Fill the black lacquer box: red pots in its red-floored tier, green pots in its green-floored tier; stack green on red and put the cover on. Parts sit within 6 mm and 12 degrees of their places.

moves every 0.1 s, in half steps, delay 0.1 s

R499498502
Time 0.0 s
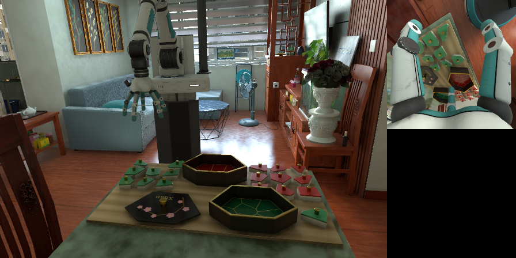C519 R448569510500600500600500496158t500410647i585472647m553573647r447573647l415472647e462439586

B502502500
B508509500
B515518500
B523526500
B529533500
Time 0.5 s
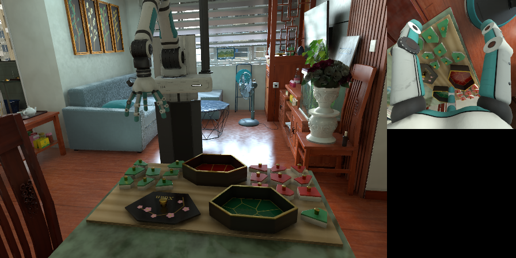C519 R453568506500600500600500496158t500410647i585472647m553573647r447573647l415472647e465439582

B534539500
B538544500
B541547500
B542548500
B542548500
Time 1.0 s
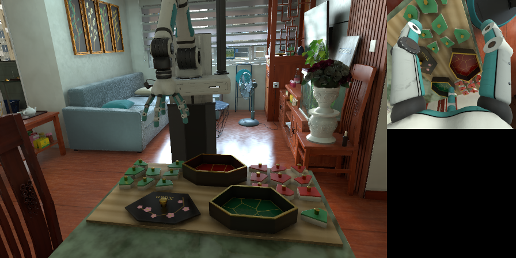C519 R476568484500600500600500496158t500410647i585472647m553573647r447573647l415472647e487439562

B541546500
B537543500
B533538500
B527531500
B521524500
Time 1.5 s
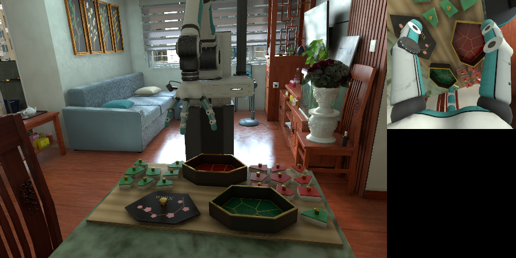C519 R499568463500600500600500496158t500410647i585472647m553573647r447573647l415472647e511439540

B514516500
hold
hold
hold
hold
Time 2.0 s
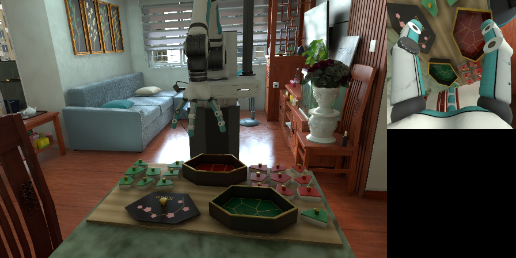C519 R504568458500600500600500496158t500410647i585472647m553573647r447573647l415472647e518439534

hold
hold
hold
hold
Ri501500500l499500500
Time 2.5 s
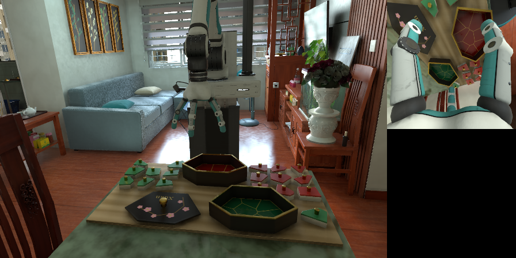C519 R504568458500600500600500496158t500410647i585472647m553573647r447573647l415472647e518439533

Ri507498497l493498497
Ri514496493l486496493
Ri523493485l477493485
Ri519494487l481494487
hold
Ri507497494l493497494
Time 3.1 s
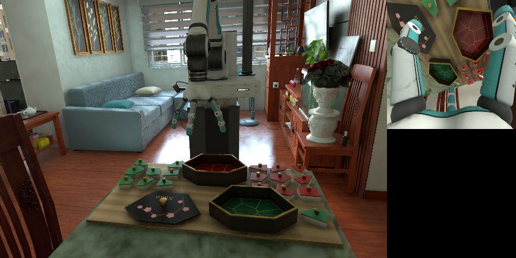C519 R504568458500600500600500496158t500410647i606466635m553573647r447573647l394466635e518439533

hold
hold
R504502512500512500500
R511506523500526500500
R520512539498544499500
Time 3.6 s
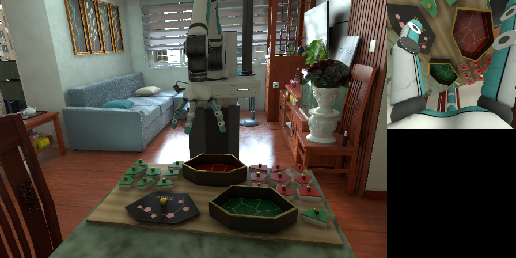C519 R504569459500600500600500493158t500410647i612463630m553573647r447573647l388463630e518438534

R528516552498562499500
R535520565500576500500
R536522572500584500500
R534522567501580498500
R529518557501570498500
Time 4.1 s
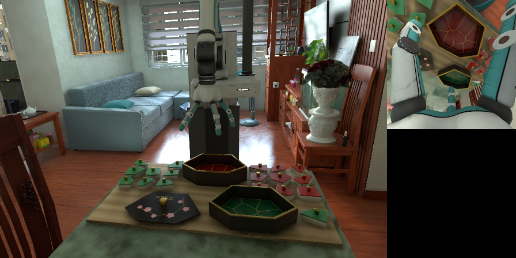C519 R513574473499600499577500436158t500410647i612463630m553573647r447573647l388463630e521435541

R521512543500552500500
R514508528500532500500
R507504517501518498500
R503502510501508498500
R499500504500504500500
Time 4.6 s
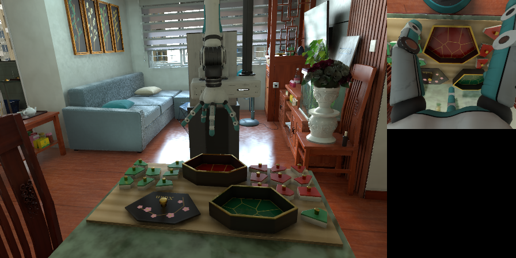C519 R518578484500600500542500409158t500410647i612463630m553573647r447573647l388463630e523434545

hold
hold
hold
R499498502
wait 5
R497498503
hold
hold
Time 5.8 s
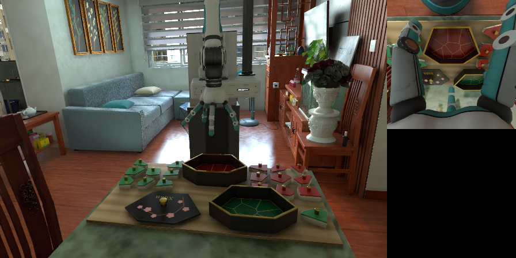C519 R518578484500600500541500409158t500410647i612463630m553573647r447573647l388463630e523434546

hold
R513504500500494500500t500504500m498497500r502497500
R527512501500486500500t500507500m496494500r504494500
R546522501500476500500t500510500m494492500r506492500
R565532501501466498500t500510500m494492500r506492500
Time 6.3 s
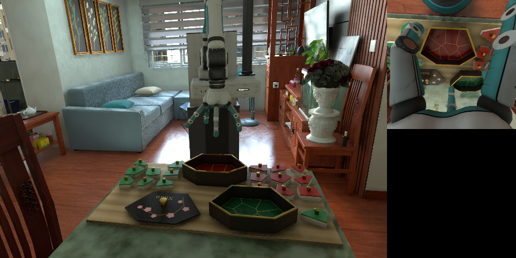C519 R522580484500600500548500412153t500415647i612463630m550568647r450568647l388463630e523434544

R581540498501458498500t500509500m494492500r506492500
R592542498500454500500t500507500m494492500r506492500
R596544499498452499500t500505500m494491500r506491500
R593544501499452497500t500505500m494491500r506491500
R584540502499456497500t500506500m494491500r506491500
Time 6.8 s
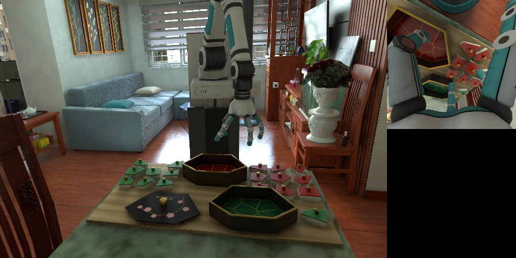C519 R547592484499600500580501439124t500428647i612463630m540556647r460556647l388463630e533439533

R571534502501462498500t500507500m493491500r507491500
R551524501501472498500t500508500m493491500r507491500
R534516501499482497500t500508500m493491500r507491500
R516508501499490497500t500508500m493491500r507491500
R508502503t500508500m493491500r507491500
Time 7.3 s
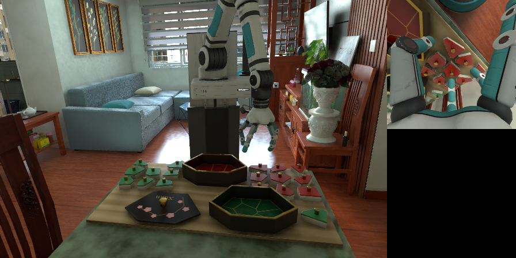C519 R562599483500600500593500464095t500439647i612463630m531543647r469543647l388463630e544445525

Rt500508500m493490500r507490500
R499498502500500500500t500509500m493490500r507490500
Rt500510500m493490500r507490500
Rt500511500m493490500r507490500
Rt500512499m493490499r507490499
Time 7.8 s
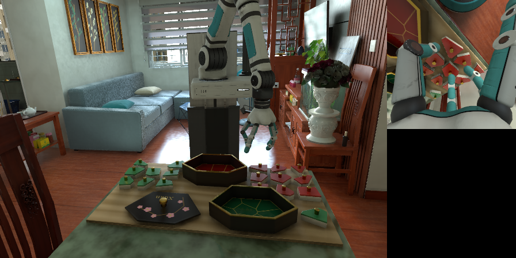C519 R563599483500600500594500465063t500453647i612463630m521529647r479529647l388463630e545446525

Rt500512499m493490499r507490499
Rt500511500m493490500r507490500
Rt500511500m497496500r503496500
Rt500511500m497496500r503496500
Rt500511500
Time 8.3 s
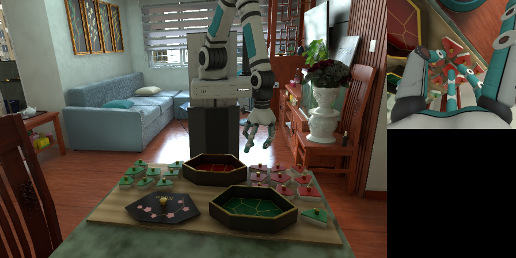C519 R563599483500600500594500465032t500470647i612463630m512517647r488517647l388463630e545446525

Rt500502499m498497499r502497499
Rt500508495i497501503m494492495r506491495l503501503
Rt500502500i501500500m499500500r500499500l499500500
Rm501501501r499502501
Rt500499503
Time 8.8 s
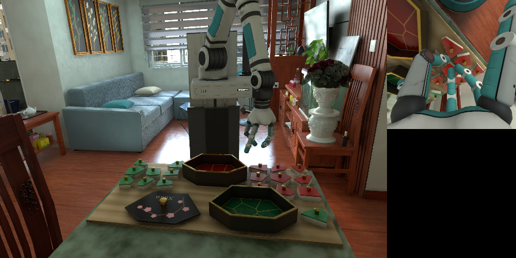C519 R563599483500600500594500465017t500480645i612463630m509512645r491512645l388463630e545445525

R497502501t500501500m501500500r500501500
R500518500t500509495i499501501m495494496r505493496l501501501
R500538500t500502500i501500499m500501500r499500500l499500499
R500556500t500504499i500500499m498498499r502497499l500500499
R499568502498498499500t500505498i498500501m497496498r503496498l502500501
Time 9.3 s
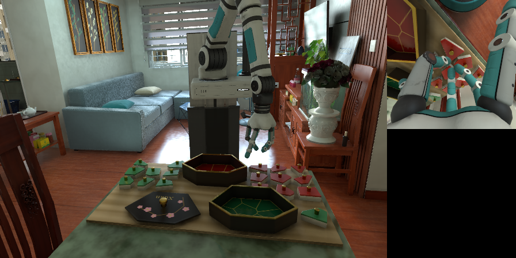C519 R563606483500600500594500465014t500484645i610464632m508512645r491512645l390464632e546448521

R499562502t500498502i504499496m502503502r498503502l496499496
R497548501i502499498m503504502r497504502l498499498
R497530503t500495503i506498495l494498495
R497516503i502499498l498499498
R499506502i504499496l496499496
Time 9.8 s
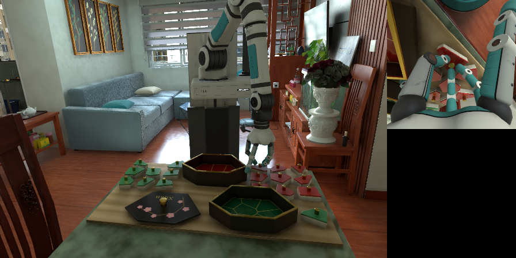C519 R563620483500600500594500466020t500482647i609465633m510515646r489514646l391465633e551459511

Ri504499496l496499496
Ri504499496l496499496
Ri502499498l498499498
Rt500502500i503499497m499499500r501499500l497499497
Rt500505500m497496500r503496500
R497500501t500505500
Rt500505500m497496500r503496500
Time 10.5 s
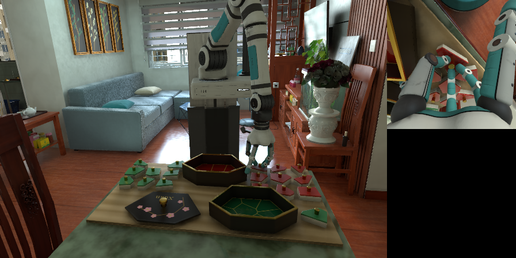C519 R563620483500600499594500466016t500485647i609465633m509513647r490513647l391465633e551460510

Rt500505500m497495500r504496500
Rt500502499m499498499r501498499
Rt500503497i501500499m498497497r502497497l499499499
Ri499500500l501500500
R499496502i499500501m498498498l501500501
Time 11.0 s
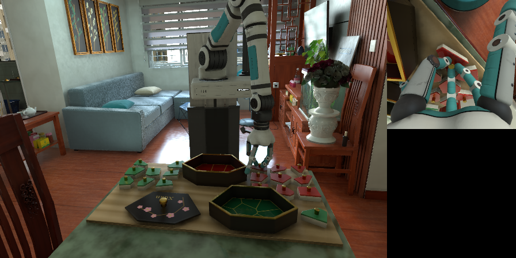C519 R563620483500600499594500466011t500487647i608465633m508511647r492511647l391464633e551460510

R500492500r502498499l501501501
R499484502i501500499
R497472501l500501500
R497450501
R497432501502502501500t500503499i498501502l502500501
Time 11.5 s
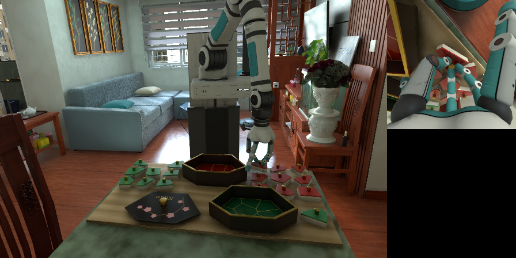C519 R563616483500600499594500466011t500487646i607465635m508511646r492511647l393466635e550457512

R490434503502510501500i497501503l503500502
R480446502500520500500
R468466502501536498500i501500499l504501503
R455482501501550498500
R442494501500564500500
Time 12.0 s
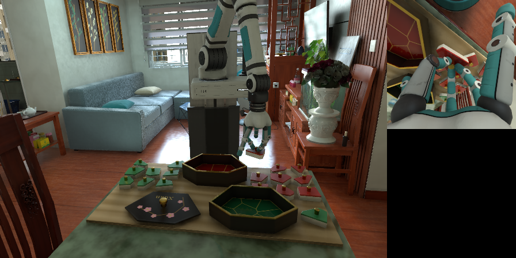C519 R558602483501600500584499446011t500487647i605466636m508511646r492511647l397466637e543447522

R436498501499574502500i499500501
R434498502500576500500
R433498504500574500500
R438498502500568500500i501500499
R446498503502560501500
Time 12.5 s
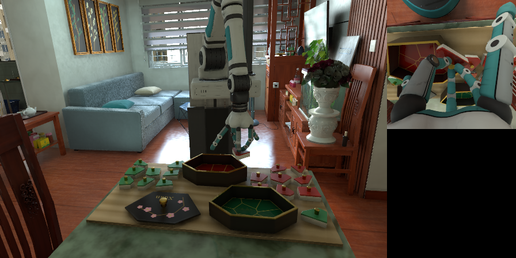C519 R541602483501600500530500405011t500487647i605466636m508511646r492511647l398467638e534445522

R461498503501546503500
R474498502499530502500
R485498501500516500500
R491498501500506500500
R495498502499502502500
